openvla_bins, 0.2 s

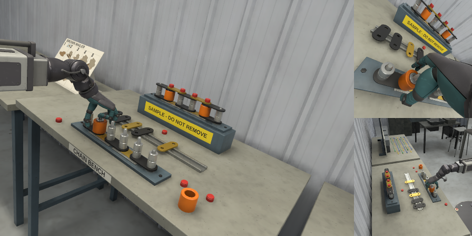R -288 19 941, -21 92 35, 79 -5 61, 78, tips 15 -1 122, 24 93 122, 6 92 123, -9 30 75, -18 31 66. Base. Camera 1311, 21 -91 -35

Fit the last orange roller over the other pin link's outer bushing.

128 128 128 128 128 128 228 128 129 128 128 128 128 128 128 128 128 129 130 128 128 128 128 128 128
